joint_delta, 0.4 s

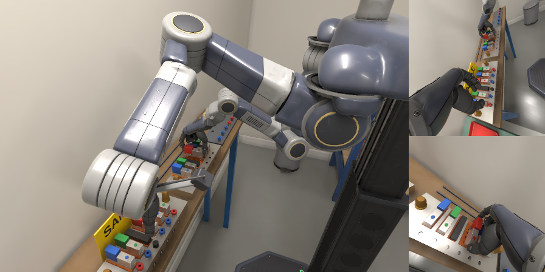R joints -55 18 25 106 -24 -88 21, 455 -23 64, 0 0 -100, 100 1 0, 43, tips 12 7 124, 16 85 126, 6 45 62, -10 43 56, -22 42 51. L joints 5 108 107 97 -90 -105 -152, 368 396 179, 0 0 -100, -57 82 0, 27, tips 15 -26 124, 24 -67 125, 6 -67 125, -10 -40 66, -21 -39 59. Torso joints 679. Base. Camera 156 661 581, 30 -80 -52, -93 -36 2

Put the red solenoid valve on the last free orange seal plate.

R491498498493482500540485t505533495i502468494m500500500r500500500l500500500 L500500500500500500500501t500500500r500500499l500500500 B500500500
